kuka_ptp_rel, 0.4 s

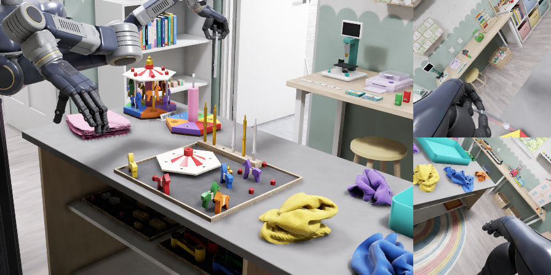R joints 4 106 62 108 -76 -112 -87, 296 -473 385, 1 0 -100, 94 -34 1, 96, tips 15 -12 123, 21 106 124, 4 106 125, -13 107 122, -28 104 102. L joints 55 85 -45 58 48 -85 13, 576 524 368, 5 3 -100, -91 -42 -6, 0, tips 18 -35 106, 19 -54 108, 7 -45 65, -10 -41 58, -21 -41 53. Torso joints 578. Base. Camera 599 -1691 816, -2 94 -35, 100 3 2

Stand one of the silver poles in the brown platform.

R: PTP_REL {A1 0.04, A2 0.08, A3 -0.06, A4 -0.15, A5 -0.05, A6 -0.04, A7 0.10}
L: PTP_REL {A1 2.43, A2 3.76, A3 3.47, A4 -16.39, A5 8.07, A6 6.54, A7 -22.05}
SET_torso({t1 -0.9})
